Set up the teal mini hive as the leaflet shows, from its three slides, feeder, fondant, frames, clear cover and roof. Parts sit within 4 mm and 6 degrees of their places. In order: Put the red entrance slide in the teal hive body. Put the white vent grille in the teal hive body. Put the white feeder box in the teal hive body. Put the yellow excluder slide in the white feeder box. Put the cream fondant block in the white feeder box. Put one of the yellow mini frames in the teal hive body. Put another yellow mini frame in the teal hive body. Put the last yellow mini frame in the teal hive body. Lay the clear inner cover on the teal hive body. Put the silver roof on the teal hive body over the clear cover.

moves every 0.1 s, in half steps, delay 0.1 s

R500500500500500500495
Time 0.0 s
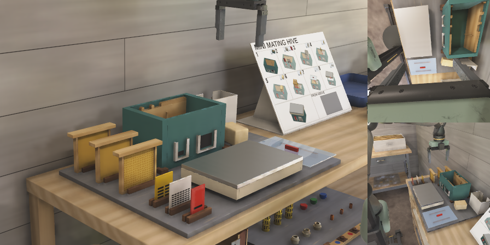C517 R534555591500600500429500570110e599490529

R496508488500508500500
R491522468500520500491
R484538447500532500500
R478548433502540502491
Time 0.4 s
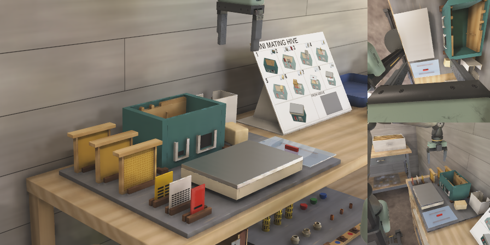C517 R532558586500600500436500577097e599489527

R476554425502548502500
R477554421500552502493
R475554421500550502500
R475554421500546502492
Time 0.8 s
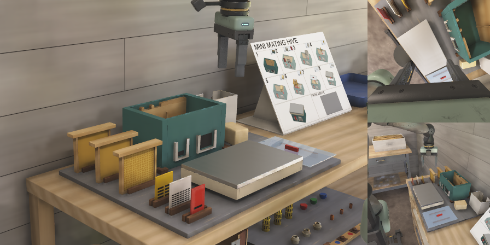C517 R527570570499600501469499595081e601488522

R475556421500544502500
R475556421500544502491
R477556421500546502500
R477556421500548502500
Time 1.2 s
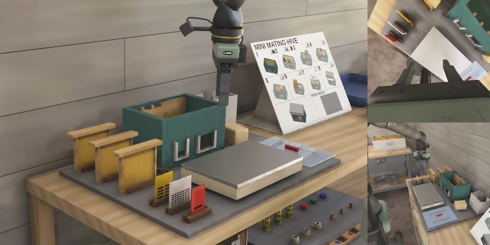C517 R521582552498600502503498600064e599488518

R475556421500548502500
R475554421498548504500
R475556421498548504500
R475554423500548504500
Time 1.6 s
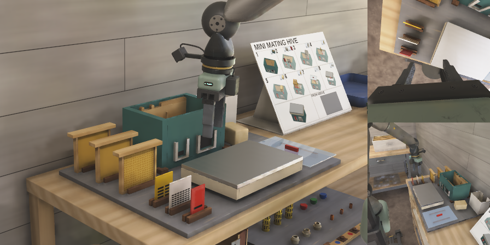C517 R516595535497600503539499592064e593489515

R476554425500546502500
R480552431498544502500
R486546450498532502500
R491536474500516502500
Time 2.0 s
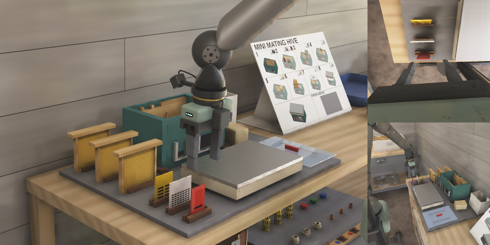C517 R511607519497600503567499574064e585492510

R496524490500506502500
R500512496
hold
R500500500
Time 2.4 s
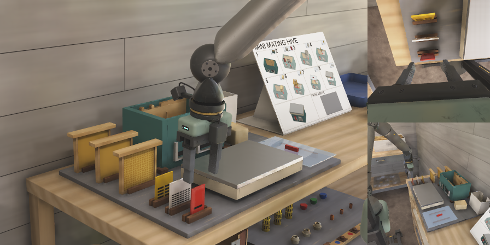C517 R510611517496600504570500571064e581494509

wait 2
R500522496500500500494e486506506
R502544492500500500484e474514505
R500548494
R500538496
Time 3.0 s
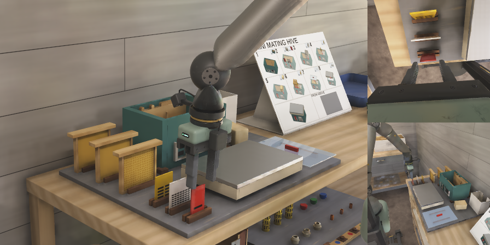C517 R510616516496600504570500571048e578495509

R502522500
R502508500
R500500500
R498500500500500500486
